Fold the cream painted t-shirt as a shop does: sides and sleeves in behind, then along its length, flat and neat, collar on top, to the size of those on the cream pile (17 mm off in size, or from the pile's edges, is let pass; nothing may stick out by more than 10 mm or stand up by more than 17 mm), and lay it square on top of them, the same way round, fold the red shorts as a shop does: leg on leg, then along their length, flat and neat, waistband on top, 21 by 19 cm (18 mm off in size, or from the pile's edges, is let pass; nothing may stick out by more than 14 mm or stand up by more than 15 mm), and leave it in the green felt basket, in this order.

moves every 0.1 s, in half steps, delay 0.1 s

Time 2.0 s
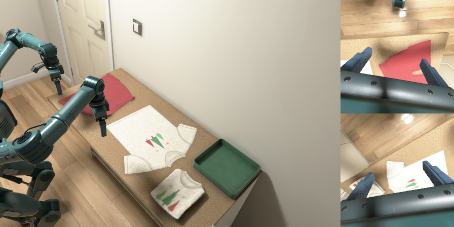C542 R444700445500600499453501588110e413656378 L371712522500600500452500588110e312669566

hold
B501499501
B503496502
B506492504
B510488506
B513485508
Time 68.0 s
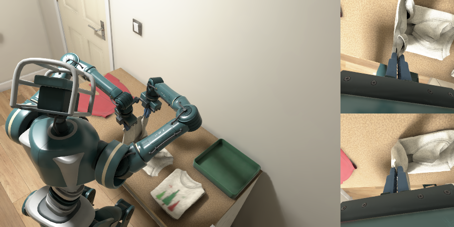C542 R490729496482598501572514432004e535663429 L468728472500598520572514432004e405659499

R479500521 L479500521 B494486500
R479500523 L479500521 B494485500
R479500523 L478500525 B494485500
R479500523e478494525 L478500525 B494485500
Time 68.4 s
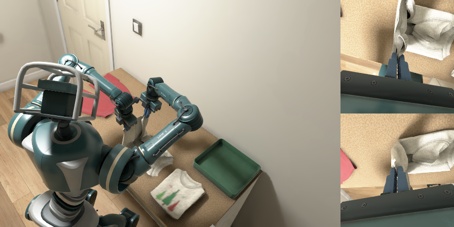C542 R490729496482598501572514432004e536663430 L468728472500598520572514432004e404659497

R476498524 L477500522 B494485500
R475498526 L476500524 B494484500
R478500525 L478500525 B494484499
R476500524 L478500525 B494484499
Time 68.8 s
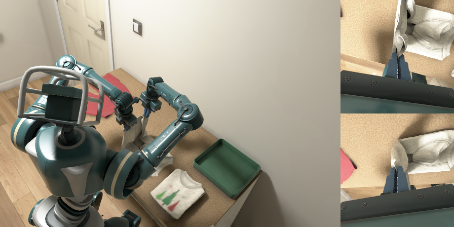C542 R490728496482598501572514432004e537662430 L468728472500598520572514432004e403660494

R476500524 L476500524 B493484500
R476500524 L475500526 B493484500
R476500524 L478500525 B494484500
R476500524 L478500525 B494484500
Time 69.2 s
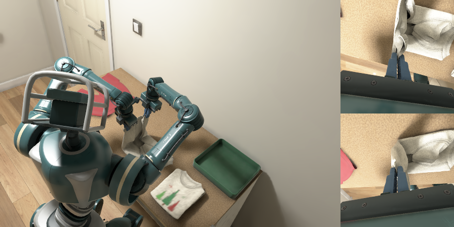C542 R490729495482598501572514432004e537663430 L468728472500598520572514432004e401660491

R478500525 L478500525 B494484500
R478500525 L476500524 B494484500
R479500523 L479500523 B494485500
R479500523 L479500523 B494485500
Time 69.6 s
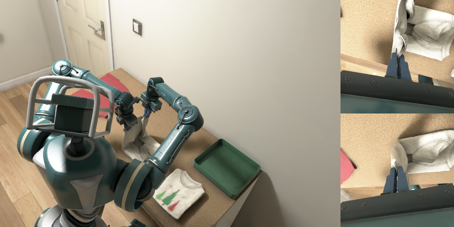C542 R491729495482598501572514432004e537664429 L468728472500598520572514432004e400661488

R477500522 L477500522 B494485500
R479500521 L479500521 B494486500
R479500521 L479500521e473498501 B494486499
R479500521 L479500521 B495486499
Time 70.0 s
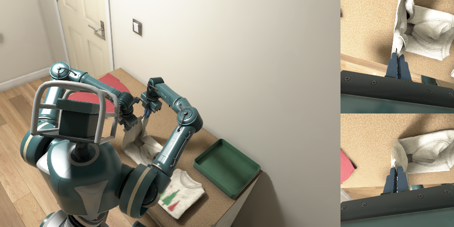C542 R491729495482598501572514432004e536665429 L469728472500598520572514432004e398663484

R482500520 L482498520 B495487500
R482500520 L482500520 B495488500
R481500518 L483500519 B495488500
R484500517 L484500517 B496489500
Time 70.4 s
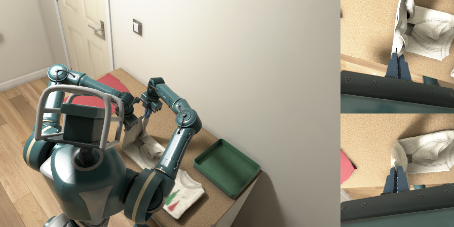C542 R491729495482598501572514432004e535667428 L469728472500598519572514432004e397663480

R484500515 L485500518 B496489500
R484500515 L486500516 B496490500
R486500516 L485500513 B496491500
R487500514 L488500512 B496492500
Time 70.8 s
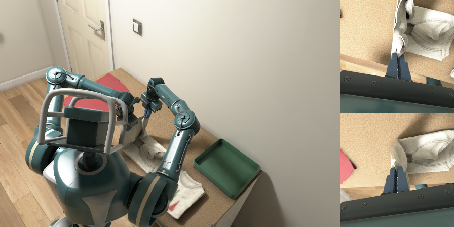C542 R491729495482598501572514432004e534669427 L469728472500598519572514432004e397664476

R488500512 L487500514 B497492500
R489500510 L489500510 B497492500
R491500511 L491500509 B498493500
R491500509 L491500509 B498495500
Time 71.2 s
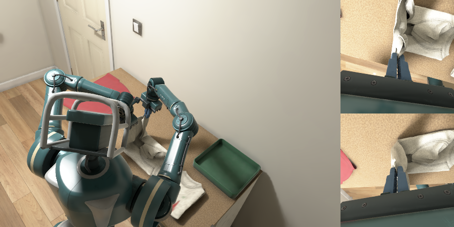C542 R491729495482598502572514432004e532670426 L469728472500598519572514432004e396665473

R492500507 L491500509 B498496500
R495500506 L495500506 B498496500
R496500505 L497498503 B499496500
R498500504499498502500 L498500504
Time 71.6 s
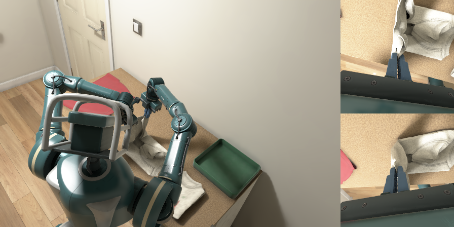C542 R491729495482598502572514432004e531671425 L469728472500598519572514432004e396665472

R499500502 L498500504 B500499500
R499500502500500500500
L498500499
R500500500
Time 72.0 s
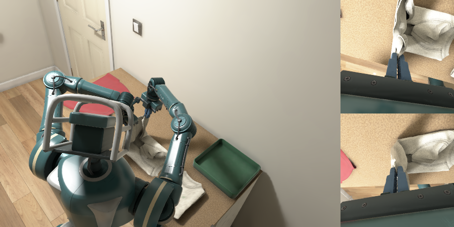C542 R491729495481598501572514432004e531672425 L469728472499598519572514432004e396666471

hold
hold
R500500500
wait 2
R509500489502500501500 L509500489502500501500
R521502477503500503500 L521502479503500503500
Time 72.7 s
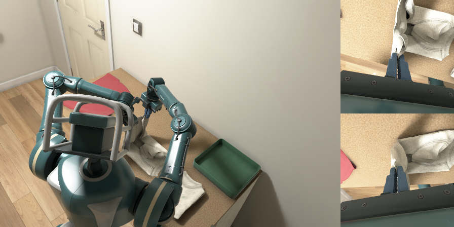C542 R491729495482598501572514432004e531672425 L469728472499598520572514432004e396666471

R530502472505500504500 L528504473505500504500
R531506470504500506500 L528506471505500504500
R531508470502500505500 L529508469505500504500
R532510468505500504500 L530510468505500504500
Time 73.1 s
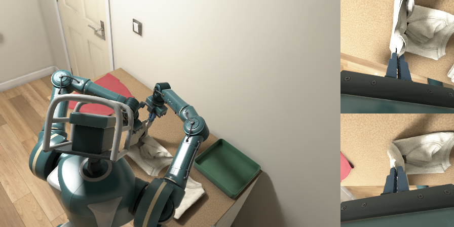C542 R497730489478597504572519433004e542669420 L475729466496597523571519432004e404664471

R535512467505500504500 L533514467505500504500
R535514466505500504500 L534516465505500504500
R535520466506500507500 L534520463505500504500
R536526464506500507500 L536526464506500505500
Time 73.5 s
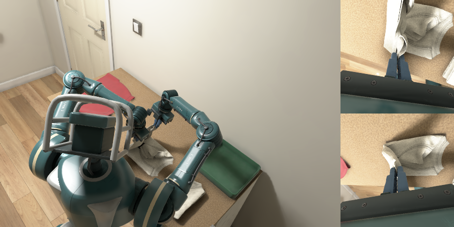C542 R505733481475596508571524434004e554668413 L482732458493596526571524433004e417663471

R534532465506500507500 L535530466506500507500
R533536467506500507500 L533536467506500507500
R534538469506500507500 L532538468506500505500
R533540471507500508500 L532540468508500506500
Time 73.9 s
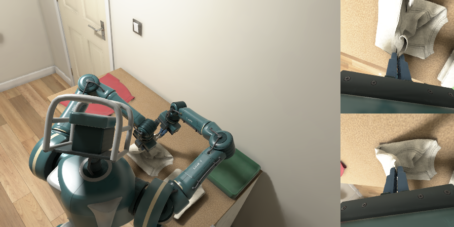C542 R512740474470595512569531435004e566671405 L490740451488594531569530434004e432664468

R528544471507500508500 L528544471507500508500
R528546473507500508500 L525546474507500508500e563518472
R523546478509500509500 L522546475509500509500
R522544481509500509500e527526469 L521544479509500509500
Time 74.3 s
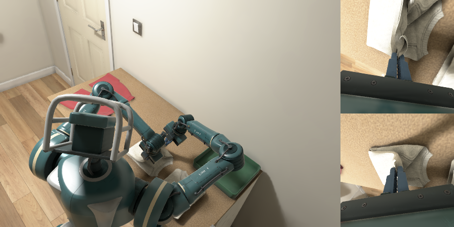C542 R519750468464592517567538437004e575677397 L496749445482592536567538437004e447668463

R519544482508500506500e520520476 L516542483506500507500
R516540485506500505500 L513540486505500504500
R512536488 L512536488505500502500
R510532492503500503500 L511532490
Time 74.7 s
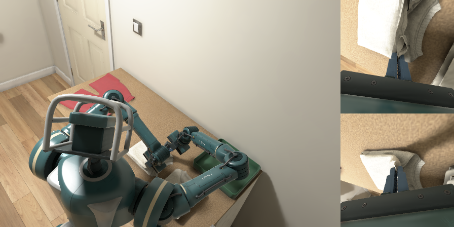C542 R523759464460589522565545439004e579682391 L500758441478589541566544439004e457674457

R508530493 L508528493501500503500
R505526494502500501500 L505526494501500503500e512530497
R503514497502500501500 L503514497e506524501
R501504498 L501504498
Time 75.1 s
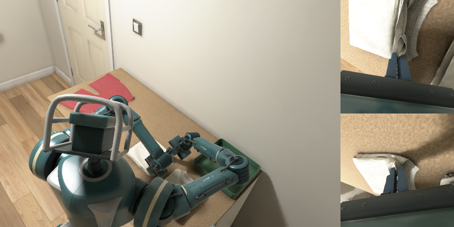C542 R524765463458588523565547440004e581686390 L501764440476588542565546439004e461679455

hold
R500500500
hold
hold
hold
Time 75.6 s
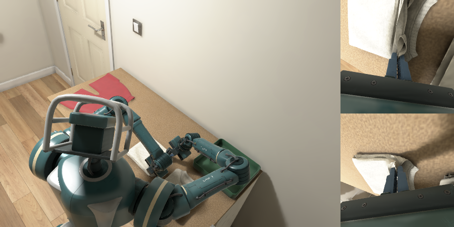C542 R524765463458588524565547440004e581686389 L501764440477588542565546439004e461680455

R500500500500500500514 L500500500500500500514
hold
hold
hold
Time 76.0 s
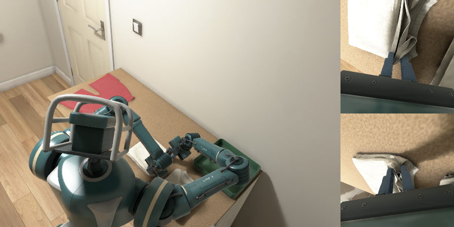C542 R524765463458588524565547440018e581686389 L501764440477588542565546439018e461680455

hold
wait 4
R507488494497500497500 L507490494497500497500
R512476488493500492500 L512476488493500492500
R509464491486500487500 L509462491488500488500
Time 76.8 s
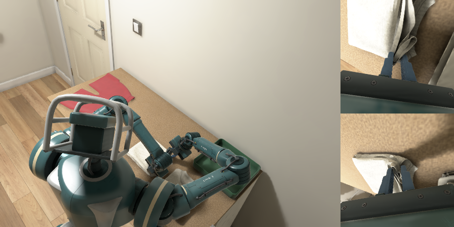C542 R525763462460589522565545439018e581686389 L502763439478589541566544439018e461680456

R501456498483500484500 L503454499485500484500
R490450508483500484500 L494452508483500484500
R484454510484500486500 L487454514485500484500
R490470508491500491500 L489472510491500491500
